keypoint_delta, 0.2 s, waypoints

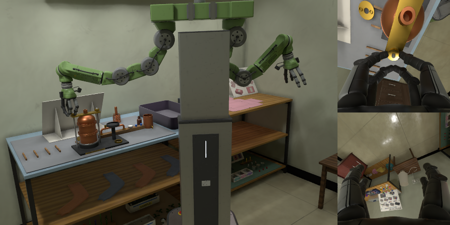R 738 320 1757, 34 94 3, -9 0 100, 126, tips 18 -74 147, 18 74 147, -18 74 147, -18 -74 147. L -580 436 1655, 0 100 0, 78 0 -63, 19, tips 19 17 146, 18 -18 146, -18 -6 145, -18 4 146. Base. Camera 1454, -1 26 96, 100 4 0

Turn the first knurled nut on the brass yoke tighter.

R500500501502500499499501499t500500500i500500500m500500500r500500500 L498500502487500507513500493t499477489i500534482m500531479r500467477 B500500501
